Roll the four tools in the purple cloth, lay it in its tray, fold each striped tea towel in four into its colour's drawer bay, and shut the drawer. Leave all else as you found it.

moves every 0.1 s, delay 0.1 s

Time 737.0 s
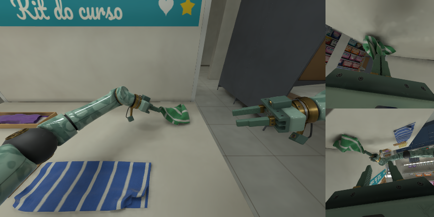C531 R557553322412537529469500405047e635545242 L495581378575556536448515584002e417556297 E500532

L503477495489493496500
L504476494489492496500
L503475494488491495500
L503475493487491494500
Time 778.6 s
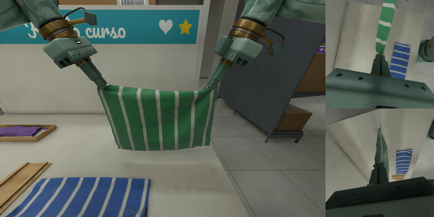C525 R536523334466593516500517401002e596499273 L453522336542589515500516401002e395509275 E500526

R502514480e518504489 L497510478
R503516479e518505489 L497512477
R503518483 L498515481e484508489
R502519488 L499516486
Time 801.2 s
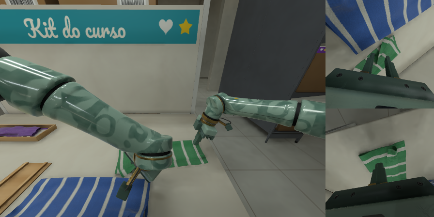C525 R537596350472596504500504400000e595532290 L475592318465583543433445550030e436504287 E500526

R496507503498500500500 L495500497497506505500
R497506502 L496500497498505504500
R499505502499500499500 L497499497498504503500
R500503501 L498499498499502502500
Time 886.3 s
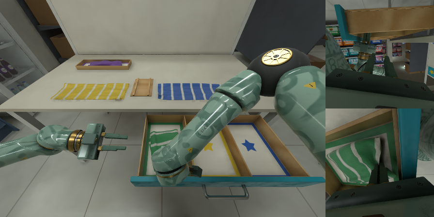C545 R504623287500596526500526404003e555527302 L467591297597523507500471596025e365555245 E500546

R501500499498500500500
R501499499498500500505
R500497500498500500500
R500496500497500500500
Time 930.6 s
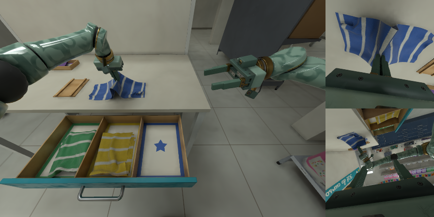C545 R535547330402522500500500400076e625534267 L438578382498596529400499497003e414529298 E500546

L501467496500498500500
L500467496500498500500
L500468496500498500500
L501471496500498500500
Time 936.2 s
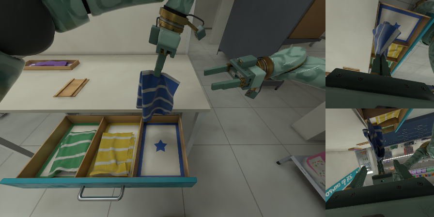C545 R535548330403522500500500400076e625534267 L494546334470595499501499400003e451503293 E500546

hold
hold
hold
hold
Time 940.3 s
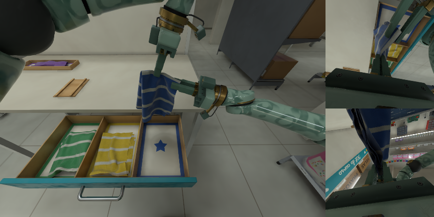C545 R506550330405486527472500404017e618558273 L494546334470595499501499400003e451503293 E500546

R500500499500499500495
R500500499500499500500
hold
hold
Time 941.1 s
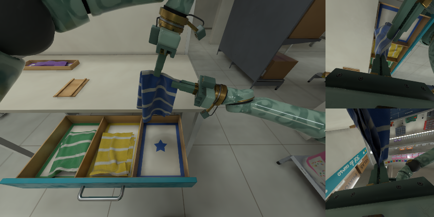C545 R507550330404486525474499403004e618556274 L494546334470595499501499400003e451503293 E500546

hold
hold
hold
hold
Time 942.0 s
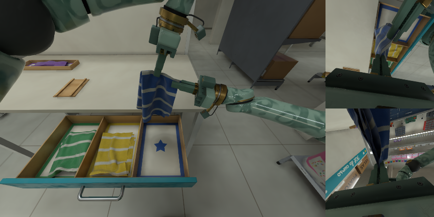C545 R507550330403489523477500403004e618551275 L494546334470595499501499400003e451503293 E500546

R501495503499493490500
R501495503499493490500
R501495503499493490500
R501495503499493491500
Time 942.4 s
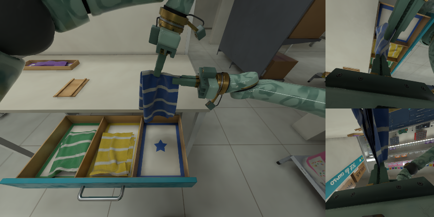C545 R507548332401501514486501401004e617541278 L494546334470595499501499400003e451503293 E500546

R501495503499493491500
R501495503499493491500
R501495503499493491500
R501497502500496494500
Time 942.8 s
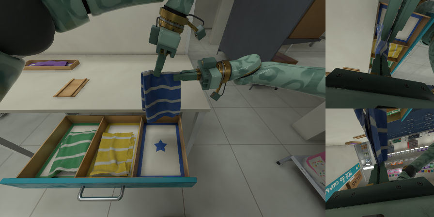C545 R508547333401514504496500400004e614531281 L494546334470595499501499400003e451503293 E500546

hold
hold
hold
hold
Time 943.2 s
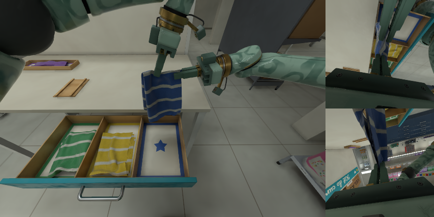C545 R508546334402519500500500400004e612528282 L494546334470595499501499400003e451503293 E500546

R500499499500499500500
hold
hold
hold
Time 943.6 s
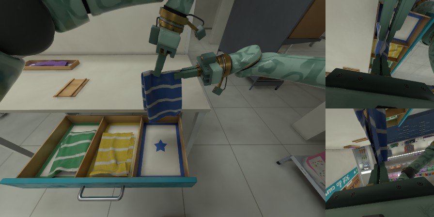C545 R508546334402519500500500400004e612528282 L494546334470595499501499400003e451503293 E500546

hold
hold
hold
hold
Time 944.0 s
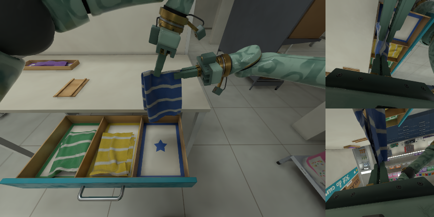C545 R508546334402519500500500400004e612528282 L494546334470595499501499400003e451503293 E500546

hold
R498505500 L500505500
R498512502 L500511501
R498518504 L499518503
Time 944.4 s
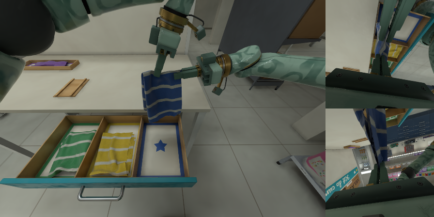C545 R508547334402519500500500400004e612528282 L494547334470595499500499400003e451504293 E500546

R498522504 L498521503
R498525503e497512504 L498524503
R499527502e497511503 L498525503
R499527502 L498525502e495521509
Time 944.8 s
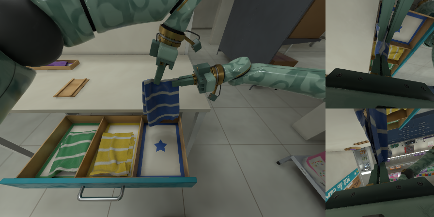C545 R507557336402519500500500400004e610535285 L494557336470595499500499400003e449511297 E500546

R499525501 L499525500e495520508
R499525500 L500525499
R499524499 L500523499
R500521497 L500520498
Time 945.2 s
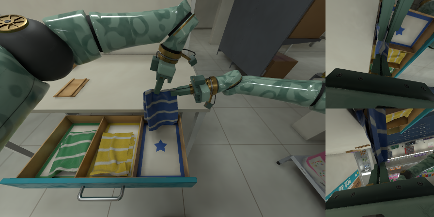C545 R507567336402519500500500400004e609539286 L493567336470595499501499400003e447517299 E500546

R500517495 L499517496
R500510489501500500500 L499511490
R500505484 L500505485501500500500
R500502478502500500500 L501503479502500500500
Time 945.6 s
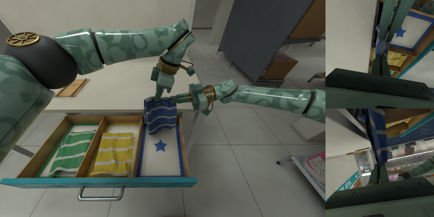C545 R506575333402519500500501400004e610544284 L493574333470595500500500400003e444522301 E500546

R500502475503499500500 L500503476503499500500
R500503475504499500500 L500503476503499500500
R500505476503500500500e510501490 L501504476503500500500
R500507476503500500500 L501505476503500500500
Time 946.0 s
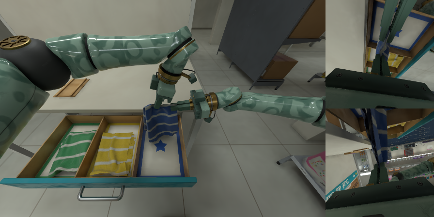C545 R506577324402519501500505400004e615545279 L493576324470595504501505400003e440524301 E500546

R500507476504499500500 L500506477503500500500
R500508476504499500500 L499508476503500500500
R499509476504500500500 L499509475503500500500
R499511476504500500500 L500511476503499500500
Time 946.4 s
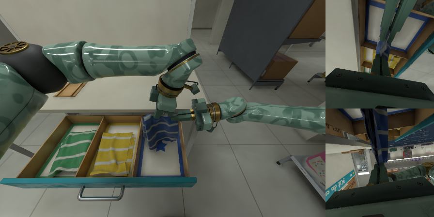C545 R506580315402519502500510400004e618547276 L493579315470595509500509400003e438526302 E500546

R500513477503499500500 L500513476503499501500e501505501
R501516478503499500500 L500515477503500501500
R500517478503500500500 L501516478502500500500
R500518479503500500500 L500518479502500500500
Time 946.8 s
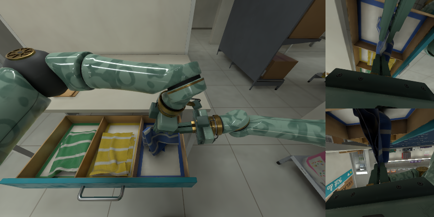C545 R506585305402519502500514401004e621552271 L493584305470594513501514401003e438529302 E500546

R500520481 L500520479502500500500
R500525481502500500500 L500525479
R501528481 L499528480501500500500
R501527484 L499527483
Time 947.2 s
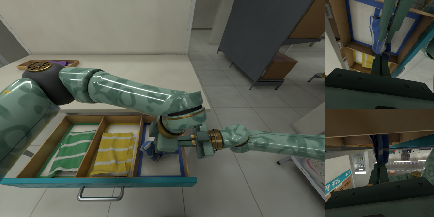C545 R506595297402518503500518402004e622559267 L494593297470594516501517401003e439536303 E500546

R500522488501499499500 L501522487501500500500
R500512493 L501512492
R500504497 L500504497
hold
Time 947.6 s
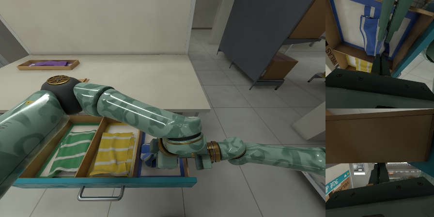C545 R507604292402519503501519402004e622565264 L494602291470594517501518402003e441543303 E500546

hold
R501492501e501493502 L500493502
R501485503499500500500e502488504 L501485504499500500500
R501478506498500500500e502484506 L501478507498500500500
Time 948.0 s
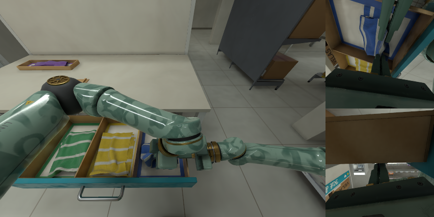C545 R507603292402519503501519402004e622564264 L494602291470594517501518402003e441542303 E500546

R500474509498500500500e502482507 L501475509498500500500
R500472512498500501500e501480508 L501472512498500500500
R501473512497500501500e500481507 L500472513497500500500
R501474515497500500500 L500474516497500500500
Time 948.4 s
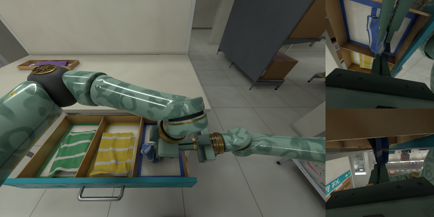C545 R507591297402519503500515401004e623555268 L494590296470594513500514401003e439533303 E500546

R500475518498500500500 L500475518497500500500
R500476521498500500500 L500475521497499500500
R500477523497500500500 L501476523498500500500
R500479525497500500500 L500479524498500500500
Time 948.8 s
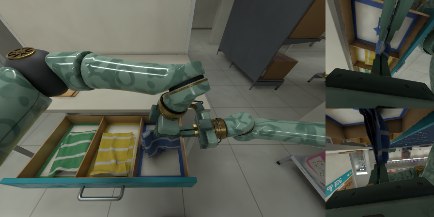C545 R507582304402519502500511401004e622549270 L494581303470595509501509400003e438527302 E500546

R500482526497500500500 L499482525497500500500
R500485527497500500500 L498485527
R499488528497500500500 L498487528498500500500
R500489529498501500500 L498490529498500500500
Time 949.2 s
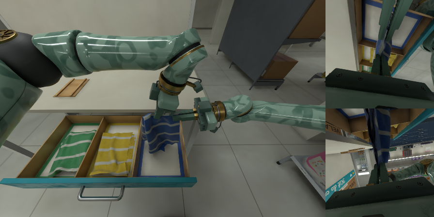C545 R507575315402519500501506400004e619544275 L494573314470595505501505400003e439520301 E500546

R500491528498501500500e488492513 L498492529498500500500
R500493526 L499494527499500500500
R500496523498500500500 L500495524499500500500
R500498520 L501498520499500500500
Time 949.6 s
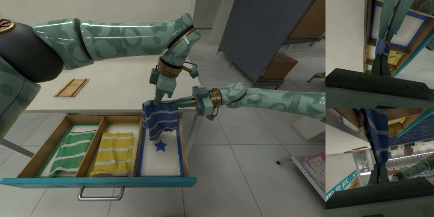C545 R507571327402519500500503400004e614541281 L493570327470595501501501400003e442517300 E500546

R500500518 L501500517
R500501515499500500500 L500501515500500500500
R499502513 L499502514
R499502510 L500502511500500500500
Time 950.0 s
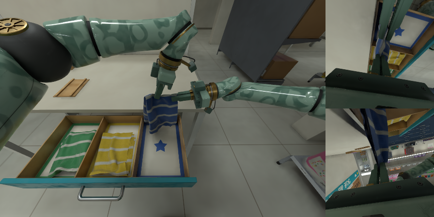C545 R507571335402519500501501400004e610542285 L493570335470595499501500400002e446517299 E500546

R500503507500501500500 L499503507
R500504502 L500505502500500500500
R500506499 L500506499
R500507498 L500506498
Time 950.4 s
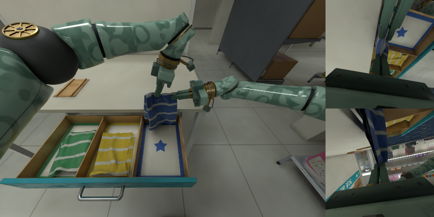C545 R507573338402519500500500400004e608543286 L493572338470595499501499400002e448519300 E500546

R500507497 L500507497
R500506491 L500506492
R500505486501499500500 L500504486501500500500
R500504481502499500500e509500493 L500503480502500500500
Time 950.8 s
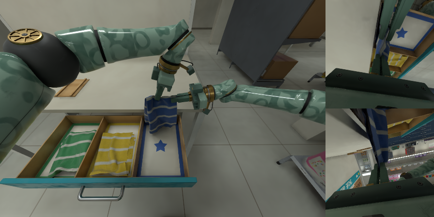C545 R507576336402519500500500400004e609545285 L493574337470595499501499400002e447521300 E500546

R499505479503500500500e510500492 L500504477503500500500
R499507481503500500500 L500507480503499500500
R500509483503499500500 L500510483502499500500
R500512484504499500500 L500513484502500500500
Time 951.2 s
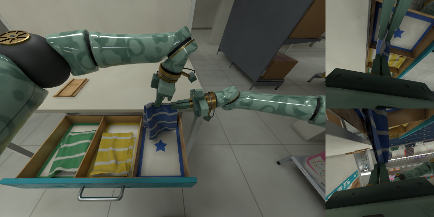C545 R507578329402519501500504400004e612545282 L494576328470595504501504400002e442522301 E500546

R500514485504500500500 L500515483503500500500
R500515483504500500500 L501515482504500500500
R501515481504500500500 L501516481504500500500
R501517478503500500500 L500517480503500500500
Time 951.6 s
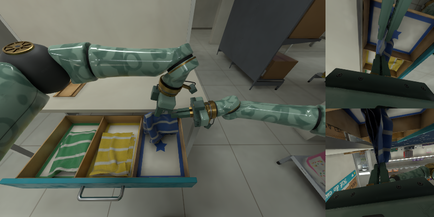C545 R507585321402519502500511401004e616551278 L494584320470595509501510400002e439527302 E500546

R500518477503499500500 L499518479503500500500
R500519477503499500500 L500518478503500501500
R500519477503500500500 L501518476503500501500
R500519476503500500500 L501518475502500500500
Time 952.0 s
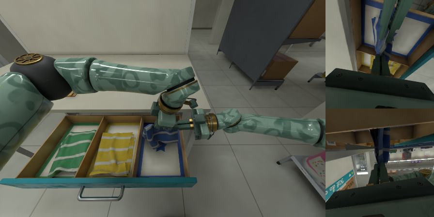C545 R507593312402518502500515401004e619557273 L494591312470594514500514401002e438532302 E500546

R499519476 L500519476
R499520478502500499500 L500520478501500500500e502520500
R500521479 L500520480502500500500
R500518482501499500500 L500517483
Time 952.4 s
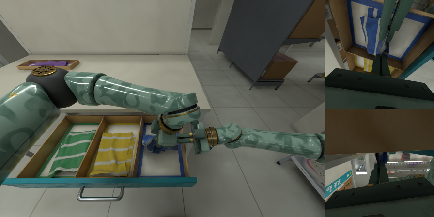C545 R507601303402519503500518402004e620562269 L494599303470594516500516401002e439538303 E500546

R499513487501499500500 L500513487
R499507493501500500500 L500507493
hold
hold
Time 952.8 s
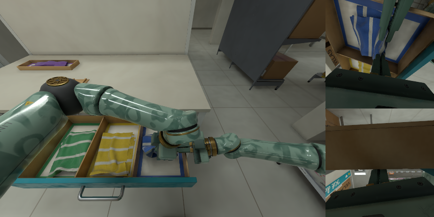C545 R507607298402519503500519402004e620566266 L494605298470594517500518402002e440543303 E500546

R500499500
hold
L500499499501500500500
hold
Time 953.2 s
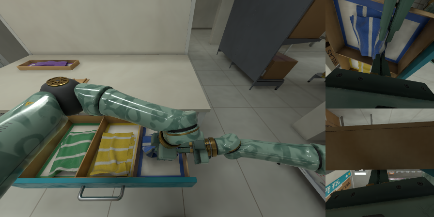C545 R507607298402519503500519402004e620566266 L494605298470594517500518402002e440543303 E500546

hold
hold
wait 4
R500493501 L500493501
R500486502 L500486502
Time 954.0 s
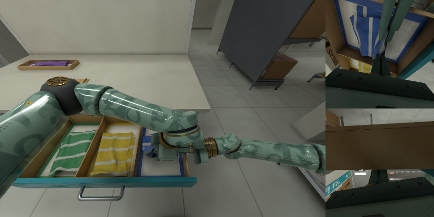C545 R507606298402519503500519402004e620566266 L494604298470594517500518402002e440543303 E500546

R500478504e503484506 L500479504
R500473506e503480507 L500474506
R501469509 L500469508
R501465510 L500466509
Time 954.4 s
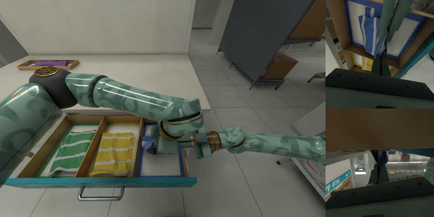C545 R507595301402519504500519402004e622558269 L494593300470594517500518402002e439535303 E500546

R500465510 L500466510
R500465511 L500467511
R500466513501500501500 L500466513
R500465516502500501500 L499465515502499500500
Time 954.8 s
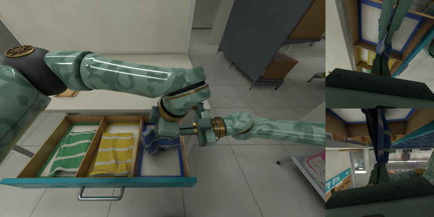C545 R507582305402519503500519402004e622551270 L494581305470594517500518402002e439527302 E500546

R499464519503500500500 L499463518503499500500
R499462522504500500500e495474509 L499462521504500500500
R498462524504500500500 L499463523504500500500
R499463526505500500500 L499465525505500500500
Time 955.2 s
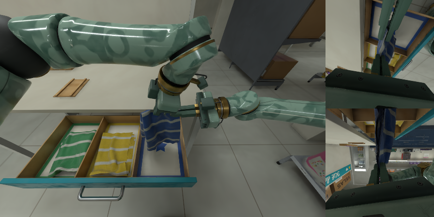C545 R507567314402518504500523403004e621542273 L494565313470593521501522402002e438515299 E500546

R499468527505500500500 L499468526505500501500
R500472527505500500500 L500471527505500501500
R500476528505500500500 L500475528506500500500
R500479530505501501500 L500478530506500500500
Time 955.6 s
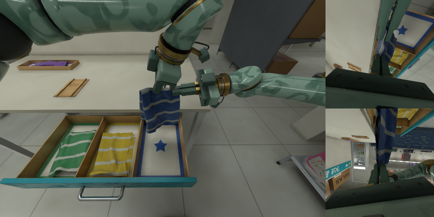C545 R507554326402518505501529404004e617534277 L494552324469592526501528404002e439506295 E500546

R500481532505501501500 L500481531506500500500
R500483533506500500500 L500482532506500500500
R500484534506500500500e483492514 L499484533506500500500
R500486534506501500500 L499485534507500500500
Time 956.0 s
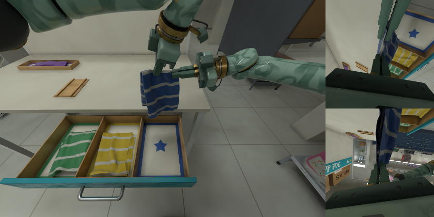C545 R507546340402517506501536407004e611532283 L494544338469589533501535406002e442502294 E500546

R500489532506501500500 L500489533507501500500
R500492531506501500500 L501492531507501500500
R500496531506501500500 L501497530506500500500
R500499531506500500500 L500500531506500500500
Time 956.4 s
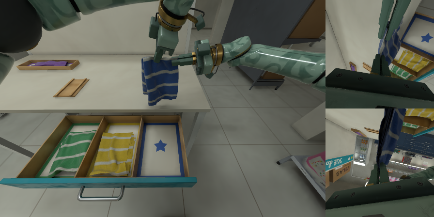C545 R507542353402517508500544410004e603530289 L494540352470586541501543410002e447502293 E500546

R500501531506500500500 L500502531507500500500
R500502529506501500500 L500502529507500500500
R501501523505501500500 L501502523506500500500
R501502515503501500500 L501504515504500500500
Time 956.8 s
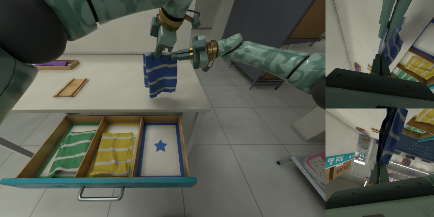C545 R507543366402516509500551414004e593533295 L493541365469583547501550413002e453506294 E500546

R500505506 L500507507
R500510500501500500500 L500510501
R500513496 L500513497
R500513494e505504498 L500513494
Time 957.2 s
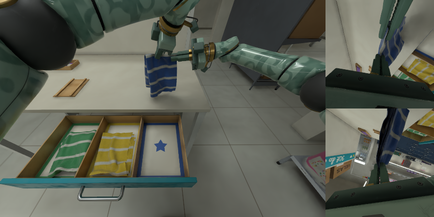C545 R507547369402516510500553415004e590536297 L494545367469581549501552415002e453510296 E500546

R500509490 L499511490
R500506485 L499508485
R500505481 L499506480
R500505478 L500505477
